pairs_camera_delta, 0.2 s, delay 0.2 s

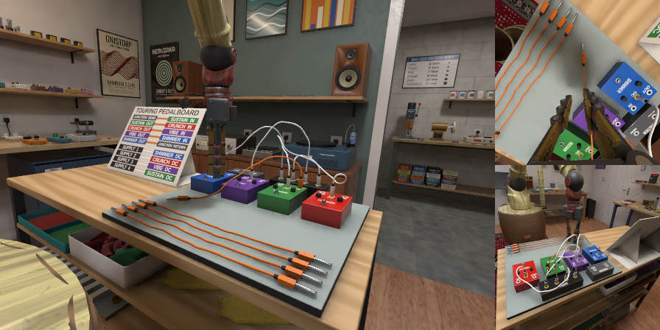R -81 11 655, -4 97 22, -14 -22 96, 24. Camera 253, 4 -98 -20

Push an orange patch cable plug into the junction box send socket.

position x=-17 y=+1 z=+3 rotation rx=-1.1 ry=+1.9 rz=+0.0
